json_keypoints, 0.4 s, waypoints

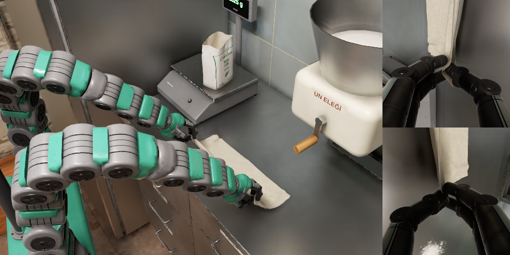R 648 -291 995, 59 13 -79, 78 17 61, 0, tips 0 -8 146, 12 4 147, -12 4 147. L 576 41 997, 60 13 -79, -77 -17 -61, 0, tips 0 6 146, 12 -6 147, -12 -4 147. Camera 243 -952 1966, 24 71 -66, 92 -38 -6
{"right": {"points": [576.5, -307.2, 1090.4, 639.9, -292.9, 989.1, 655.4, -289.5, 1001.2], "thumb": [0.0, -7.5, 146.1], "index": [11.5, 3.8, 147.5], "middle": [-11.5, 3.8, 147.3]}, "left": {"points": [503.9, 25.4, 1091.4, 568.0, 39.3, 990.4, 583.5, 42.7, 1002.7], "thumb": [0.0, 6.0, 146.0], "index": [11.5, -6.0, 147.1], "middle": [-11.5, -4.2, 147.5]}}

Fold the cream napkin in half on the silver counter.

{"right": {"points": [550.8, -311.7, 1048.3, 603.6, -300.3, 940.7, 620.3, -296.5, 951.1], "thumb": [0.0, 3.2, 141.4], "index": [11.5, -4.9, 143.8], "middle": [-11.5, -4.2, 143.7]}, "left": {"points": [478.1, 20.6, 1049.3, 531.1, 32.0, 941.8, 547.7, 35.7, 952.2], "thumb": [0.0, -3.8, 141.4], "index": [11.5, 1.5, 143.8], "middle": [-11.5, 5.0, 143.6]}}
